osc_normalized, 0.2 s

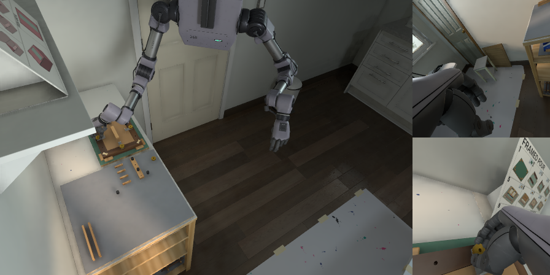R 414 -524 64, 2 -3 -100, 0 -100 3, 16, tips 15 29 124, 22 59 125, 5 61 126, -12 43 56, -28 40 51. L 402 401 202, 1 -1 -100, -100 1 -1, 34, tips 15 -23 124, 23 -71 125, 5 -71 125, -11 -40 66, -27 -38 60. Base. Camera 1288 117 1142, -68 -4 -73, -14 99 8

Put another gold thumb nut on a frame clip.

[-0.001, -0.002, 0.006, 0.002, 0.010, -0.423, 0.98, 0.000, -0.038, 0.011, 0.000, 0.014, 0.004, 0.000, 0.025, 0.011, 0.000, 0.000, 0.000, 0.000, 0.000, 0.000, 0.000, 0.000, 0.000, 0.000, 0.000, 0.000, 0.29, 0.000, 0.000, 0.000, 0.000, 0.000, 0.000, 0.000, 0.000, 0.000, 0.000, 0.000, 0.000, 0.000, 0.000, 0.000, 0.000, 0.000, 0.000]
